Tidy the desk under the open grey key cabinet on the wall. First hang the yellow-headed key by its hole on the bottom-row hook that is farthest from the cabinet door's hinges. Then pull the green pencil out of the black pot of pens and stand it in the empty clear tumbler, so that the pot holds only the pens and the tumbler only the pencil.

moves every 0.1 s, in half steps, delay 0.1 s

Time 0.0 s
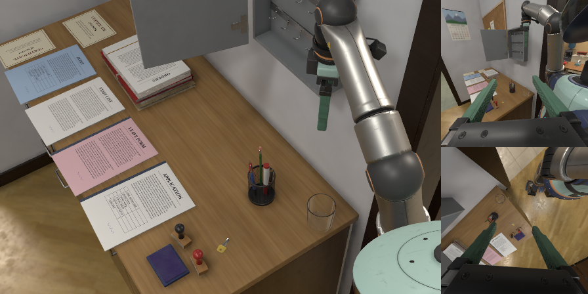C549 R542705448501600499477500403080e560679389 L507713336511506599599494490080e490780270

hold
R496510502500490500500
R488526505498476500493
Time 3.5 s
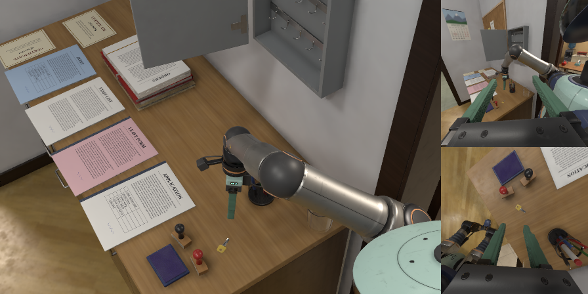C549 R491808461490598484501516599039e519709414 L507713336511506599599494490080e490780270

R472558503505444512500e470560503
R474560503505444512500e474558507
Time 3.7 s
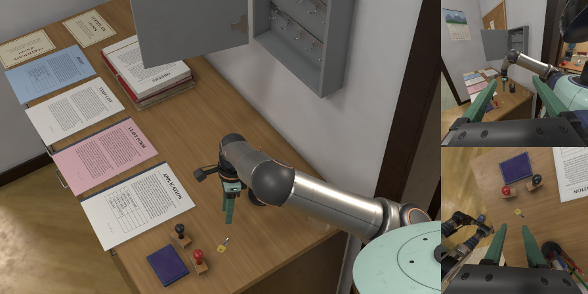C549 R488815461489598484480514597034e515715414 L507713336511506599599494490080e490780270

R476562501507442512500e478558507
R480562501507444512500e480562503
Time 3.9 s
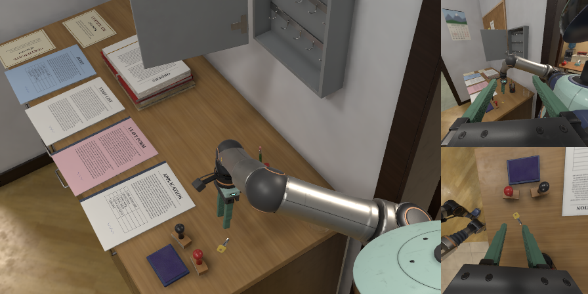C549 R485822462488598483459511590034e512722415 L507713336511506599599494490080e491780270

R484562499505444512500e484560505
R490564494505444514500e488556503
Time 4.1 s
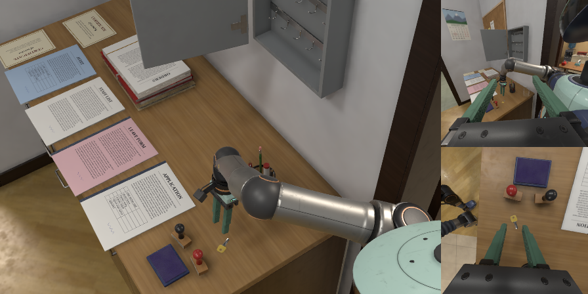C549 R483830461488598482436506577034e509732416 L507713336511506599599494490080e491780270

R496562494505452512500e492550500
R498554494504462510500e494544500
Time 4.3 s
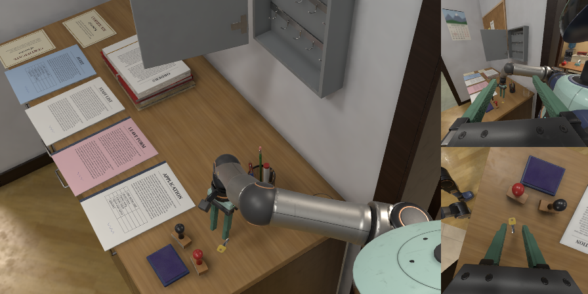C549 R483835461487597481425503566034e508735416 L507713337511506599599494490080e491780270

R498546494504474506500
R498534496
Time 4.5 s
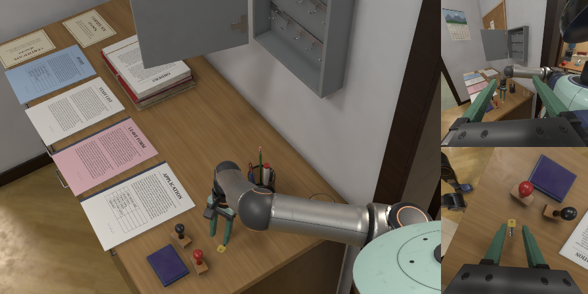C549 R482841460486597481417499556034e508740416 L507713336511506599599494490080e490780270

R498522498e498522498
R500510500e498518494
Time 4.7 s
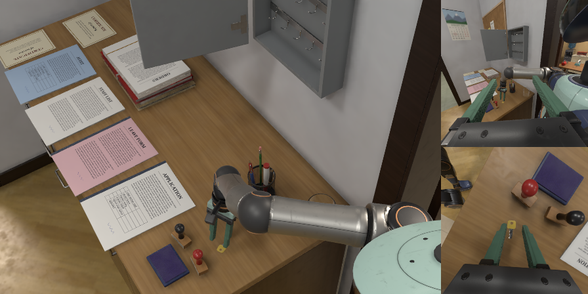C549 R482844460486597481416499554034e507743416 L507713336511506599599494490080e491780270

Re498512494
R498500500
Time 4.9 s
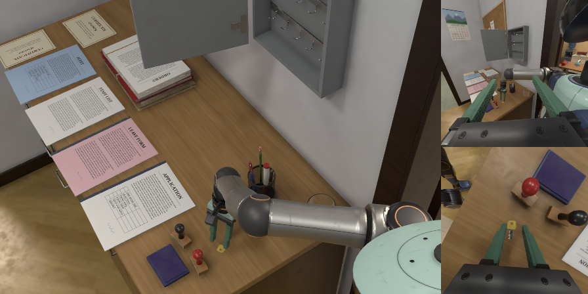C549 R482845460486597481416499554034e507746415 L507713336511506599599494490080e491780270

hold
hold
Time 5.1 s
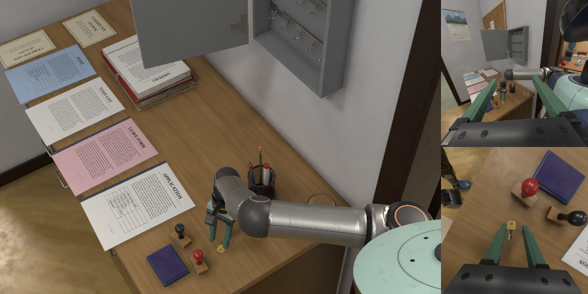C549 R482845460486597481416499554034e507746415 L507713336511506599599494490080e491780270

hold
R502502498
R502504496
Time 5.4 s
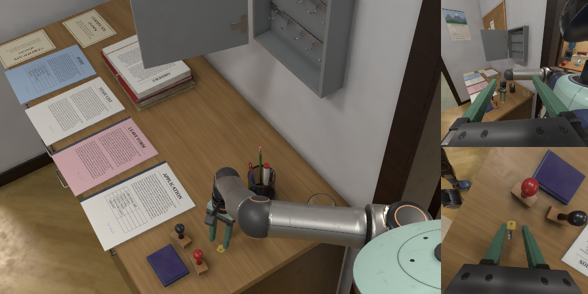C549 R482845460486597481416499554034e507746415 L507713336511506599599494490080e491780270

R502506496498500500500
R502508496
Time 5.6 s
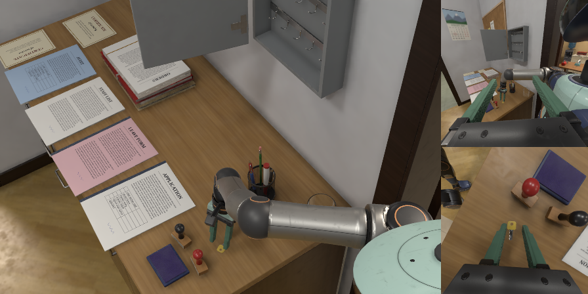C549 R482846459486597481416499554034e507746415 L507713336511506599599494490080e491780270

R502508496
R502508494500500502495
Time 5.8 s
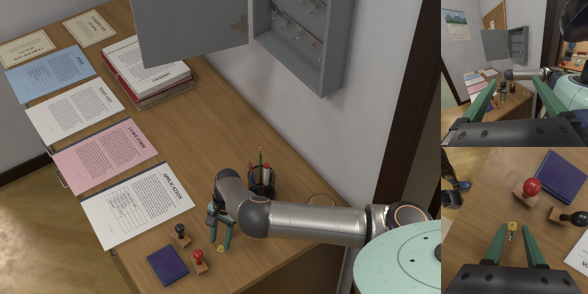C549 R482846459486597480416499554034e507746415 L507713336511506599599494490080e491780270

R502508494
R502508498
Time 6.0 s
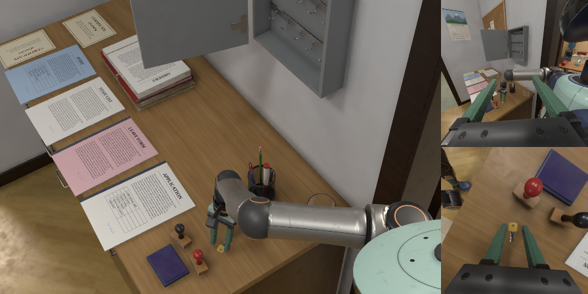C549 R482847458485597480416499555030e507747415 L507713336511506599599494490080e491780270

R502508500
R500506500
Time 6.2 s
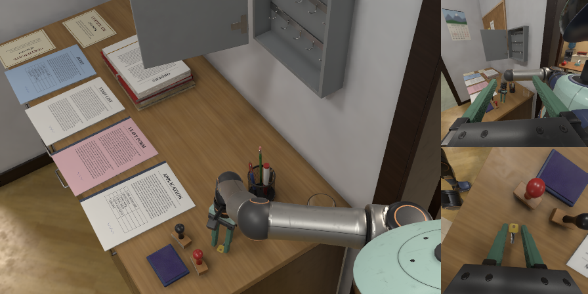C549 R483848458485597480416498554029e507747415 L507713336511506599599494490080e491780270

R500506500
R500506500
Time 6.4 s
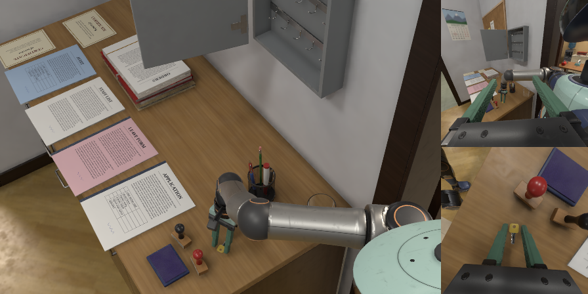C549 R483849458485597480416498554029e507748415 L507713336511506599599494490080e491780270

R500506500
R500506500
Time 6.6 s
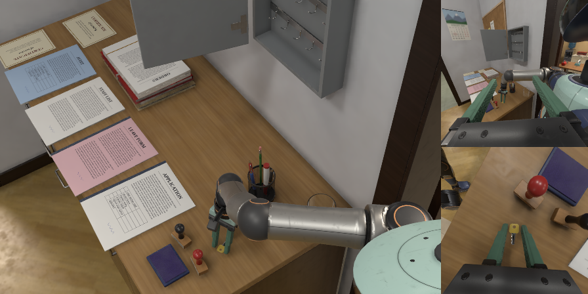C549 R483850458485597480416498554029e507748415 L507713336511506599599494490080e491780270

R500508500
R500508500
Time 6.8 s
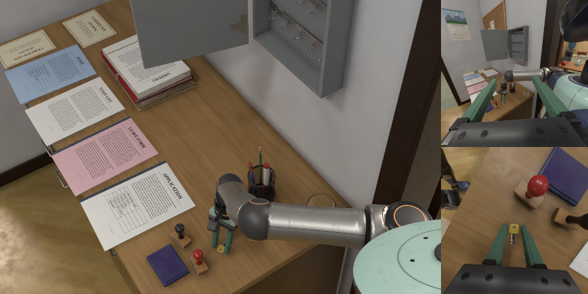C549 R483850458485597480416498554029e507749416 L507713336511506599599494490080e491780270

R500500500
hold
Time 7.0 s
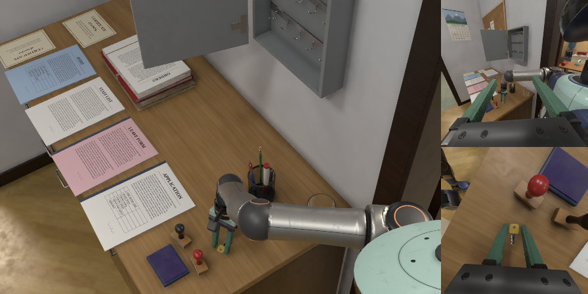C549 R483850458485597480416498554029e507749416 L507713336511506599599494490080e491780270

hold
hold
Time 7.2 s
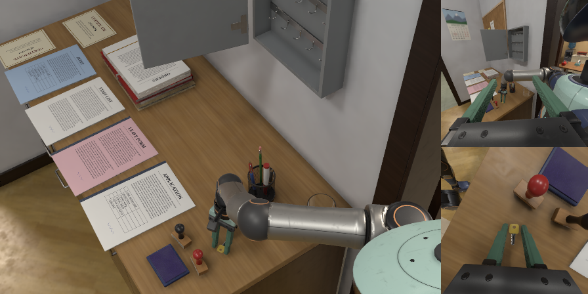C549 R483850458485597480416499554029e507748416 L507713337511506599599494490080e491780270

hold
hold
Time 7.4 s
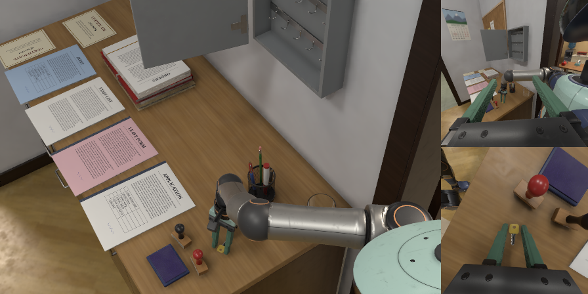C549 R483850458485597480416498554029e507748416 L507713336511506599599494490080e491780270

hold
R500502500500500500491
hold
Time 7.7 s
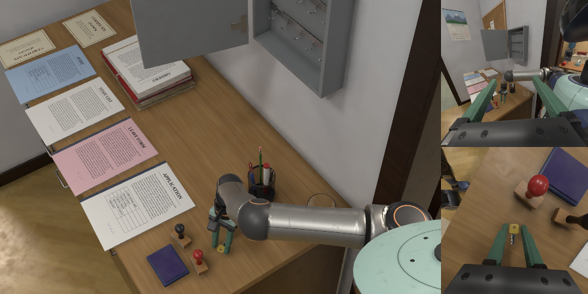C549 R483850458485597480416498554028e507748415 L507713336511506599599494490080e491780270

hold
hold
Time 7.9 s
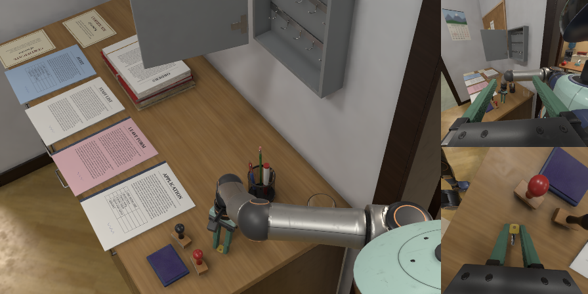C549 R483850458485597480416499554022e507749416 L507713336511506599599494490080e491780270

hold
R500502500500500500496
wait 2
R500478500500506496500
R500452500502512492500
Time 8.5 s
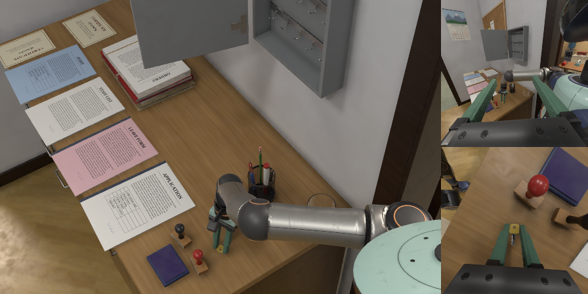C549 R483850458486597480416499555022e507748415 L507713336511506599599494490080e491780270

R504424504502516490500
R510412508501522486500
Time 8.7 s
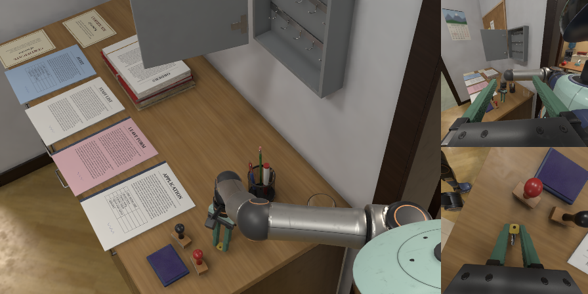C549 R483845458487597481419500558022e507746413 L507713337511506599599494490080e491780270

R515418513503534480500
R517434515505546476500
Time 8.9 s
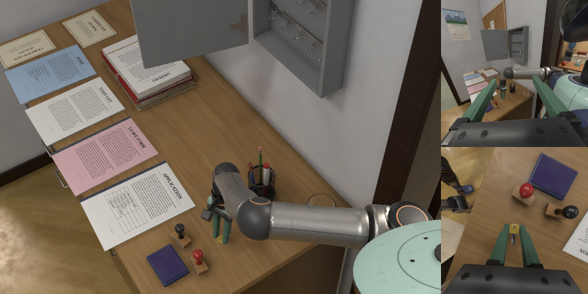C549 R484833459492598483426505567022e507738409 L507713336511506599599494490080e491780270

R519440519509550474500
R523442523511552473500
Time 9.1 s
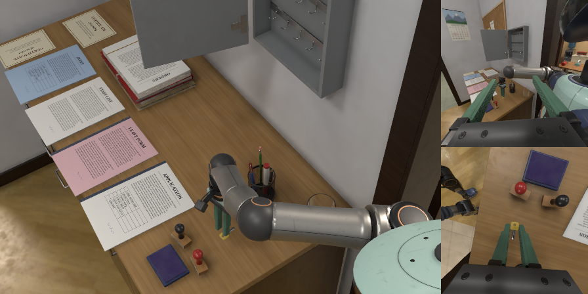C549 R485828461497599486436509576018e507737408 L507713336511506599599494490080e491780270

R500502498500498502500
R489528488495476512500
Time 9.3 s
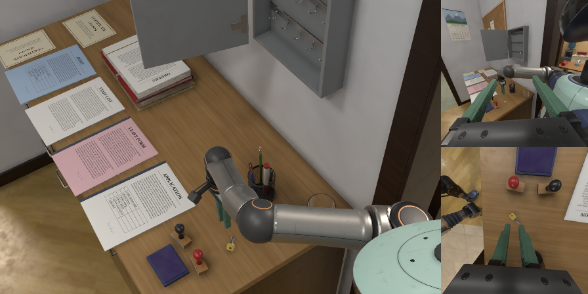C549 R488822463504599490453511587018e507736406 L507713336511506599599494490080e491780270

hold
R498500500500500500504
